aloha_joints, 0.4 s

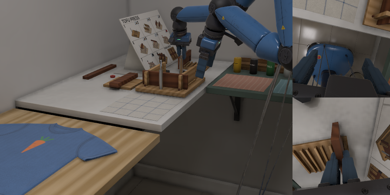R joints 17 35 49 -17 -78 70, 612 -448 65, 3 -31 -95, 100 9 0, 11. L joints -31 -21 135 0 -97 33, 318 77 155, 26 -14 -96, 3 -99 16, 94. Torso joints 789. Base. Camera -119 1388 506, 43 -85 -32, -89 -45 -1
[-0.533, -0.367, 2.363, -0.007, -1.697, 0.579, 1.00, 0.302, 0.611, 0.857, -0.297, -1.356, 1.226, 0.12, 0.789, 0.000, 0.000, 0.000]

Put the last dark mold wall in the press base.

[-0.533, -0.368, 2.364, -0.007, -1.696, 0.579, 1.00, 0.271, 0.478, 1.283, -0.272, -1.600, 1.020, 0.00, 0.789, 0.000, 0.000, 0.000]
